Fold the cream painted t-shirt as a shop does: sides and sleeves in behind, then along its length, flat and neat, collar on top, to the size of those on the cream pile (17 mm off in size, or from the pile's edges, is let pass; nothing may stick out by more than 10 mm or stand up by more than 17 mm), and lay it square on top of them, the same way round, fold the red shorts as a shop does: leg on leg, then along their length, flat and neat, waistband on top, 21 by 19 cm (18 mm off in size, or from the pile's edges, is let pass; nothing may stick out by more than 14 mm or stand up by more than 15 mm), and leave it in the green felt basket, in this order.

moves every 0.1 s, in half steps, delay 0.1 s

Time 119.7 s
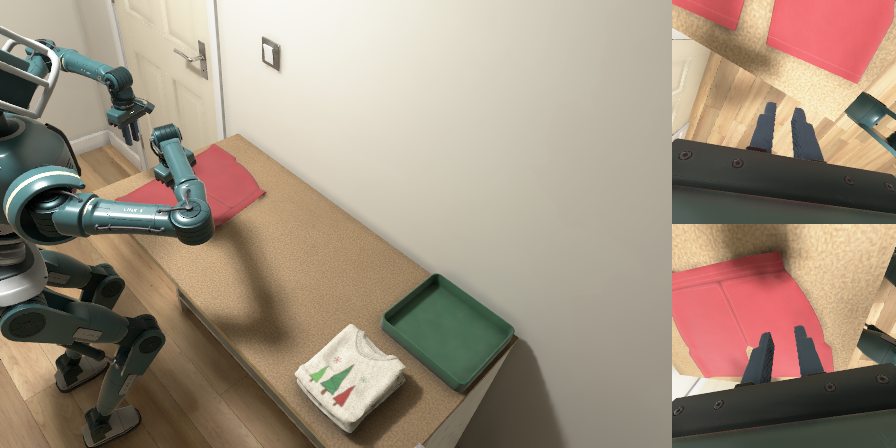C542 R408738539501598521447518417025e439692459 L355737596500600500456500410020e289685627

B499514502
B499512502
B499510502
B499507502
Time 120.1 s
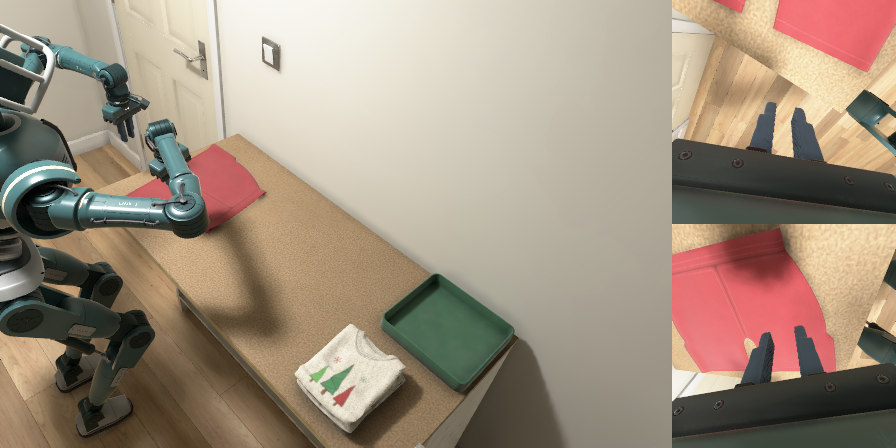C542 R404738544501598521447518417025e435692464 L351737600500600500457500410020e283685631

B499506501
hold
B500502500
hold
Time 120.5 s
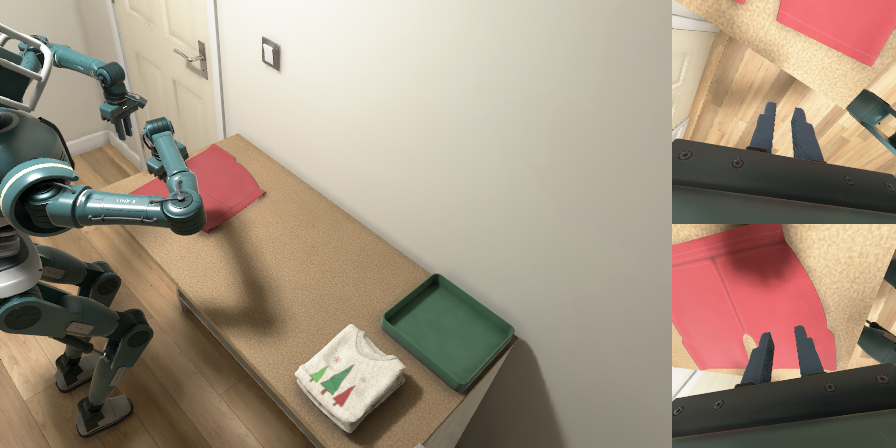C542 R402738545501598521448518417025e433692466 L349737601500600500457500410020e281685633

hold
hold
R519510506497500501534 L516510498500502500540
R539520516494502499500 L533520500500504500540
R554528522491502500500 L545528498500506500540
